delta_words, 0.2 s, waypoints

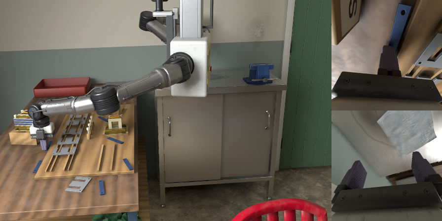R 176 420 2413, 0 100 0, -16 0 -99, 94. L -559 686 1437, 0 100 0, 100 0 9, 0. Base. Camera 703, -1 35 94, 100 2 0

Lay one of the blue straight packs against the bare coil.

R right 0 L left 1 down 2 near 22 tipaway 0 open 1 B500500500
